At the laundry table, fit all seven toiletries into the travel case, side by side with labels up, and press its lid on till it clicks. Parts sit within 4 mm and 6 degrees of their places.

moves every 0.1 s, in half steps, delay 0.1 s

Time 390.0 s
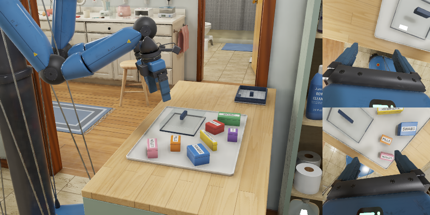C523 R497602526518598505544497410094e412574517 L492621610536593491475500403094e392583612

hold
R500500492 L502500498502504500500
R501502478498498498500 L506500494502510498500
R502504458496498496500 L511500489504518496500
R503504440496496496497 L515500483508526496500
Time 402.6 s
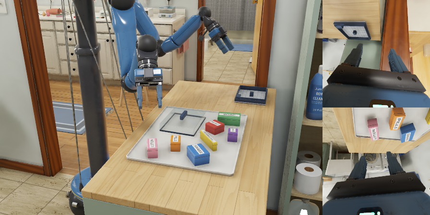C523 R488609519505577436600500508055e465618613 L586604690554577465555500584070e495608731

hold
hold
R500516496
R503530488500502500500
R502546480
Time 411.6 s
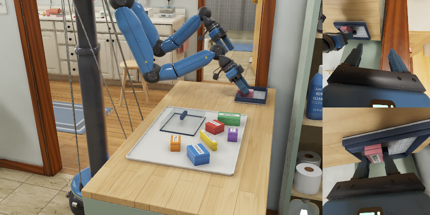C523 R600639633562576480532499595041e487617640 L586605690554577465555500584070e495609731

R500470500
R494452490
R482444471499500502504
R469454447499500502506
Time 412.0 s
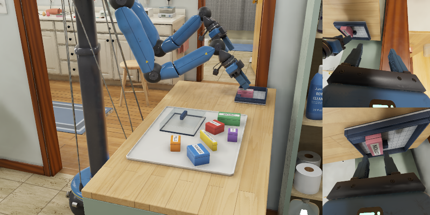C523 R599631631561576480532499595041e488616640 L586605690554577465555500584070e495609731

R456476425500498500500
R450496412500498500511 L498498499
R449500409500498500500
R448500411500496500505
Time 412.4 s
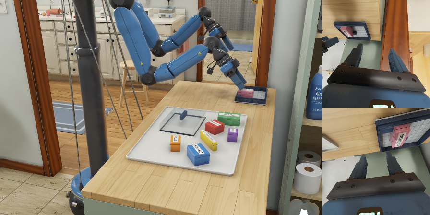C523 R589627614562576480531500595053e483618636 L586605690554577465555500584070e495609731

R448500411
R450500412497498501504
R450500412497496501500
R448500411500496500505
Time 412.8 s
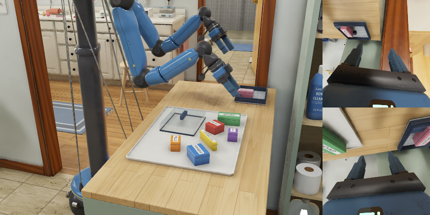C523 R577627595562576482528500596062e476620632 L586605690554577465555500584070e495609731

R448500411
R451500413500498500505
R456504414
R470510429
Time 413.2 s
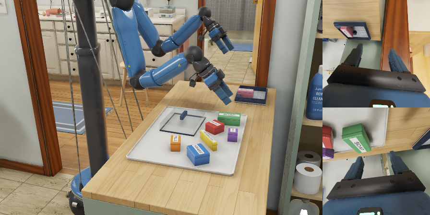C523 R566627575563576484525499597072e473620627 L586604690554577465555500584070e495609731

R490518454499500502500
R503516476
hold
R502500501500500500505
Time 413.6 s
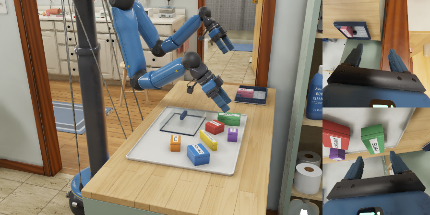C523 R564630566562577484525500597072e473619624 L586605690554577465555500584070e495609731

hold
hold
hold
hold
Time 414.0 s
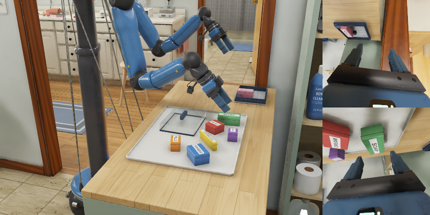C523 R564630566562577484525500597077e473619624 L586604690554577465555500584070e495609731

R500500500498500499497
hold
R498498499500500500500
hold
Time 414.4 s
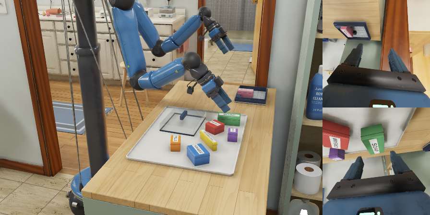C523 R564630566563576484525500597074e473619624 L586605690554577465555500584070e495609731

hold
hold
R506512501
R512526500
R513532498
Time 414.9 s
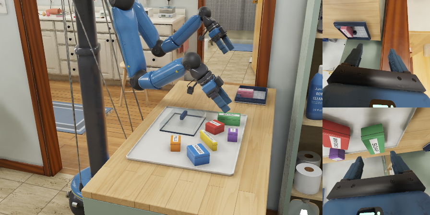C523 R565631566563576484525500597074e473619624 L586605690554577465555500584070e495609731

R511532497
R511528497
R508522498
R504512498
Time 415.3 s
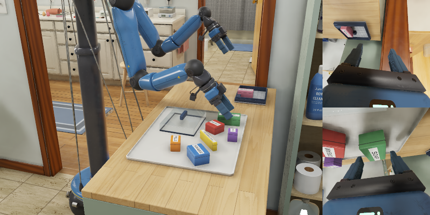C523 R567638566562576484525500597074e473619624 L586605690554577465555500584070e495609731

R500504500
hold
R500498500500500500462
hold
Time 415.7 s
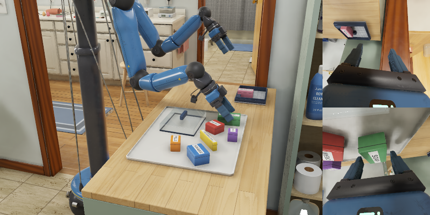C523 R568640565562576484525500597074e473619624 L586605690554577465555500584070e495609731

hold
hold
hold
hold
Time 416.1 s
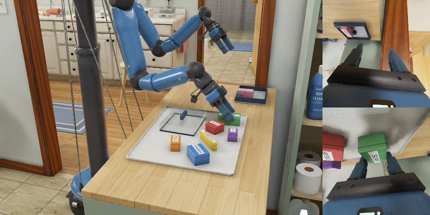C523 R568640565562576484525500597052e473619624 L586605690554577465555500584070e495609731

R499496502
R501478503500494500500
R503458506500486500500
R509442524500476500500
R517436545500470500500
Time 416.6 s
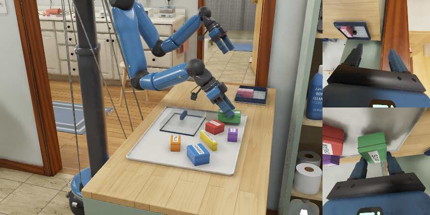C523 R568635566563576487520500598052e475619623 L586605690554577465555500584070e495609731

R527454565500466500500
R533480578500464500500
R533494582500462500500
R530498578502462501500
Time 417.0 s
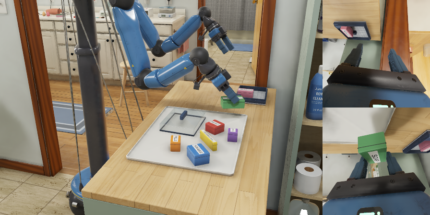C523 R574626579564577503495501600052e479617621 L586605690554577465555500584070e495609731

R528498575503464499500
R527498572501464498500
R527500572500464500500
R526498571500464500500
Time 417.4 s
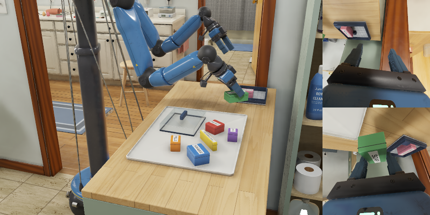C523 R580626596561576521467500594052e484616622 L586605690554577465555500584070e495609731

R526498571500462500500
R526498571500464500500
R526498571500464500500
R526498571501464498500
